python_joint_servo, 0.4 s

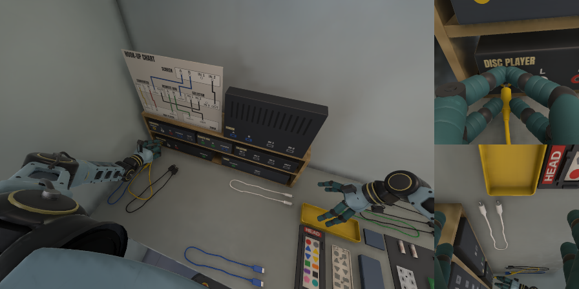R joints 63 46 -85 73 107 -62 -169, 515 -192 922, -4 50 -87, -100 -8 0, 112, tips 19 -66 131, 19 66 131, -19 66 131, -19 -66 131. L joints 28 62 -84 54 -94 -39 -87, 515 554 856, 95 9 -31, 7 -99 -8, 0, tips 19 4 129, 19 -5 131, -19 -11 131, -19 10 131. Torso joints 823. Base. Head 26 49. Camera 124 35 1520, 59 29 -75, 43 -90 0
right.servo_j([1.101, 0.806, -1.477, 1.276, 1.872, -1.083, -2.950])
right.gripper.move(0.112)
right.move_thumb(0.019, -0.066, 0.131)
right.move_index(0.019, 0.066, 0.131)
right.move_middle(-0.019, 0.066, 0.131)
right.move_ring(-0.019, -0.066, 0.131)
left.servo_j([0.483, 1.078, -1.463, 0.943, -1.649, -0.684, -1.524])
left.gripper.move(0.000)
left.move_thumb(0.019, 0.004, 0.129)
left.move_index(0.019, -0.005, 0.131)
left.move_middle(-0.019, -0.011, 0.131)
left.move_ring(-0.019, 0.010, 0.131)
torso.move(0.823)
base.move(0.000, 0.000, 0.000)
head.move(0.449, 0.850)

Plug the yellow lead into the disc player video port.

left.servo_j([0.491, 1.077, -1.462, 0.941, -1.652, -0.676, -1.522])
left.move_thumb(0.019, -0.018, 0.115)
left.move_index(0.019, 0.030, 0.102)
left.move_middle(-0.019, 0.028, 0.103)
left.move_ring(-0.019, -0.028, 0.103)
head.move(0.448, 0.850)
